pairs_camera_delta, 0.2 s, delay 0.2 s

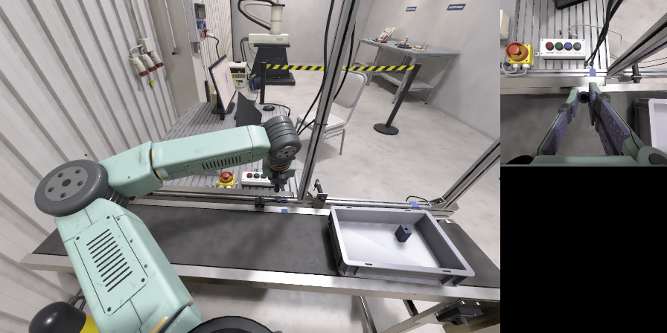R 88 45 606, 10 42 90, 99 2 -12, 16. Base. Camera 580, 0 -78 -63

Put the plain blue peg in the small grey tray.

position x=+94 y=+38 z=-37 rotation rx=-0.5 ry=+0.7 rz=-0.1 grip=-9 | base forward=+0 left=+0 turn_left=+0.0
